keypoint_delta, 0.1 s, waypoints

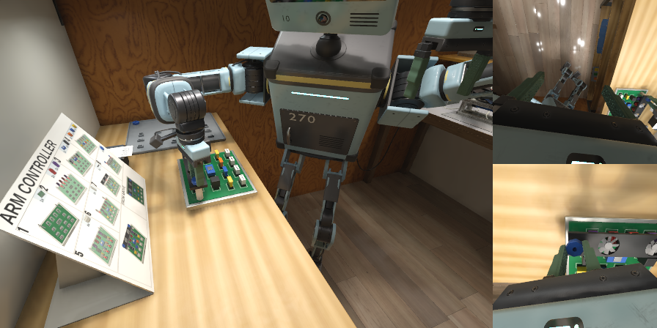R -139 398 545, 0 100 1, -56 -1 83, 29. L 378 134 476, 0 100 0, -99 0 -15, 110. Base. Camera 1293, 0 54 84, 100 0 0

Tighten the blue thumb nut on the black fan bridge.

R501500499467499502530500499 L500499500499500501499500500 B500500500
